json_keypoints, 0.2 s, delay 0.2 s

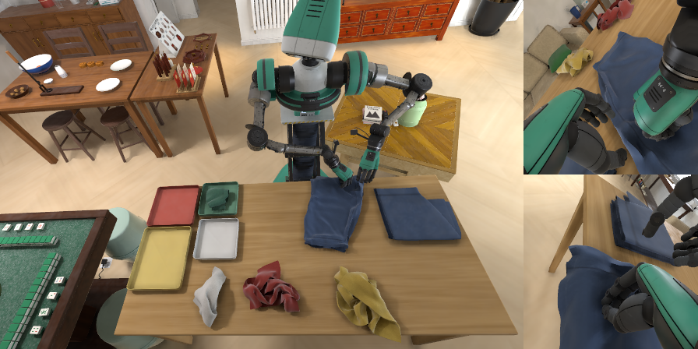R 356 158 17, 0 0 -100, 47 88 0, 0, tips 15 43 123, 21 53 125, 4 54 124, -13 51 122, -27 53 109. L 394 221 120, 0 0 -100, -91 42 0, 49, tips 15 -15 124, 21 -79 125, 4 -79 125, -12 -79 122, -28 -81 110. Base. Camera 1131 -152 1108, -61 -8 -79, -1 100 -9
{"right": {"points": [355.6, 158.4, 136.9, 351.1, 149.7, 16.9, 360.6, 167.3, 16.9], "thumb": [14.9, 42.7, 122.6], "index": [20.7, 53.3, 124.6], "middle": [4.1, 54.1, 124.2], "ring": [-12.5, 50.6, 121.7], "little": [-27.4, 52.5, 109.1]}, "left": {"points": [394.2, 220.6, 240.1, 362.9, 235.3, 120.2, 425.2, 206.2, 120.1], "thumb": [15.0, -15.0, 124.0], "index": [20.9, -78.5, 125.0], "middle": [4.1, -79.1, 125.2], "ring": [-12.2, -79.1, 121.9], "little": [-27.8, -81.5, 109.6]}, "base": [0.0, 0.0, 0.000]}

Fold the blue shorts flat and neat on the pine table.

{"right": {"points": [355.2, 154.9, 151.1, 340.8, 127.0, 31.2, 370.0, 182.5, 31.1], "thumb": [14.9, 15.4, 123.9], "index": [20.7, 77.3, 124.9], "middle": [4.1, 76.1, 124.9], "ring": [-12.7, 73.9, 122.2], "little": [-27.9, 76.4, 109.0]}, "left": {"points": [390.8, 227.2, 235.7, 370.0, 240.4, 115.4, 414.6, 213.1, 116.0], "thumb": [16.1, -31.6, 122.0], "index": [20.8, -69.7, 124.2], "middle": [4.1, -73.1, 124.2], "ring": [-12.2, -76.0, 122.0], "little": [-27.8, -78.0, 109.6]}, "base": [0.1, -0.1, 0.000]}
